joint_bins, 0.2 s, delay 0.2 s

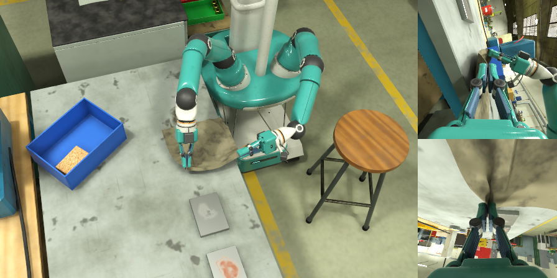R joints 21 24 59 -16 56 -20, 599 -515 918, 53 -18 -83, 10 98 -15, 2. L joints -30 69 51 91 46 139, 615 -313 908, 17 -99 1, -26 -4 96, 2. Torso joints 305. Camera 1357 -679 2222, -53 17 -83, 30 96 1

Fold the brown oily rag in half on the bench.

126 117 137 125 116 133 2 124 118 136 135 122 104 0 128
